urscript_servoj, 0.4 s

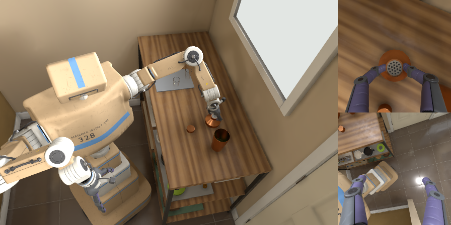R joints 135 24 -93 92 -84 40 -148, 385 -127 1216, 11 28 -95, 70 -71 -13, 126, tips 0 -74 146, 0 74 147. L joints -34 126 -4 101 -51 3 -63, 306 630 941, 1 34 -94, 100 -3 0, 33, tips 0 25 145, 0 -24 146. Torso joints 524. Base. Camera 748 -218 2182, -41 42 -81, 65 76 7
servoj([2.3545, 0.4142, -1.6260, 1.5977, -1.4598, 0.6969, -2.5864]) # right
rq_move(0) # right
set_thumb([0.000, -0.074, 0.146]) # right
set_index([0.000, 0.074, 0.147]) # right
servoj([-0.5933, 2.1905, -0.0779, 1.7544, -0.8838, 0.0491, -1.1053]) # left
rq_move(189) # left
set_thumb([0.000, 0.025, 0.145]) # left
set_index([0.000, -0.024, 0.146]) # left
set_torso([0.524])
set_base([0.000, 0.000, 0.0000])

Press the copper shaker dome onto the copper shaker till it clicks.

servoj([2.3545, 0.4157, -1.6255, 1.5995, -1.4598, 0.6967, -2.5859]) # right
servoj([-0.5167, 2.2184, -0.0931, 1.7849, -0.9153, 0.0819, -1.1269]) # left
rq_move(219) # left
set_thumb([0.000, 0.001, 0.136]) # left
set_index([0.000, 0.009, 0.131]) # left
set_base([0.000, 0.000, -0.0003])
